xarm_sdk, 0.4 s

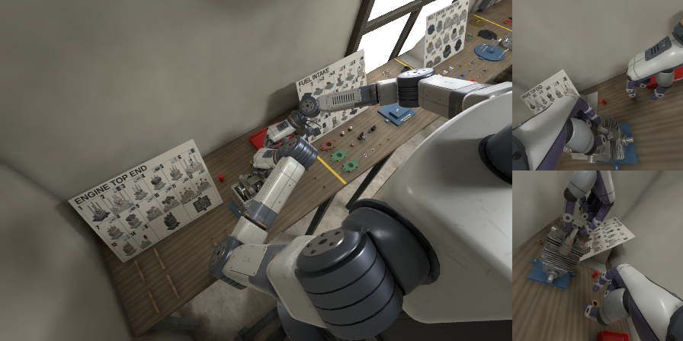R 542 -55 148, -1 24 -97, 27 94 23, 16, tips 23 25 125, 21 67 126, 7 44 74, -10 40 66, -21 39 60. L 451 45 220, 0 -1 -100, -93 -37 0, 10, tips 15 -29 125, 15 -64 126, 6 -44 74, -10 -40 66, -22 -39 60. Base. Camera 88 344 950, 44 -31 -84, -58 -82 0
right.set_servo_cartesian([541.6, -54.6, 147.6, 166.8, -4.3, 164.9])
right.set_gripper_position(140)
right.move_thumb(23.2, 24.8, 125.0)
right.move_index(20.5, 67.4, 125.9)
right.move_middle(6.6, 44.0, 74.3)
right.move_ring(-10.0, 40.2, 65.8)
right.move_little(-20.9, 38.7, 59.7)
left.set_servo_cartesian([450.5, 45.0, 220.5, -180.0, -0.5, -68.0])
left.set_gripper_position(92)
left.move_thumb(15.4, -28.8, 124.7)
left.move_index(15.2, -64.4, 125.6)
left.move_middle(6.5, -43.8, 74.4)
left.move_ring(-10.3, -40.2, 65.9)
left.move_little(-21.6, -39.3, 59.6)
base.move(0.0, 0.0, 0.0)

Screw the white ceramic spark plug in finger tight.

right.set_servo_cartesian([541.3, -54.0, 147.4, 166.8, -4.3, 164.9])
right.set_gripper_position(137)
right.move_thumb(23.1, 25.0, 125.0)
right.move_middle(6.5, 44.0, 74.4)
right.move_ring(-10.2, 39.9, 65.2)
right.move_little(-20.8, 38.7, 59.7)
left.set_servo_cartesian([450.1, 45.0, 219.6, -179.9, 0.0, -60.0])
left.set_gripper_position(90)
left.move_thumb(15.3, -28.9, 124.7)
left.move_index(15.2, -65.0, 125.4)
left.move_middle(6.5, -43.8, 74.5)
left.move_little(-21.3, -39.2, 58.9)
base.move(0.0, 0.2, 0.0)
